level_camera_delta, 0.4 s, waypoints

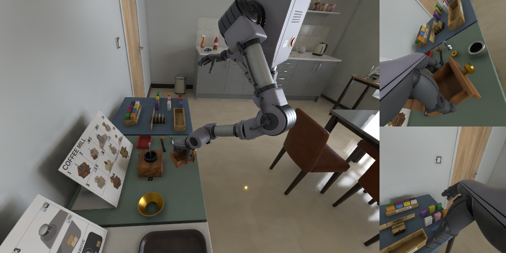R 131 349 1250, -54 82 -19, -65 -27 71, 96, tips 15 -12 123, 26 105 124, 5 106 125, -16 106 122, -40 102 103. L 2 658 657, -12 99 -8, 53 0 -85, 75, tips 15 -4 125, 25 -94 125, 5 -94 125, -12 -43 56, -28 -40 51. Base. Camera 759, 4 57 82, 100 -6 0

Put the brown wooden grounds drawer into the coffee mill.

R500500500500500500500 L460535505500549499485t502471498i499516501m500515499r500500500l500500500 B500500500
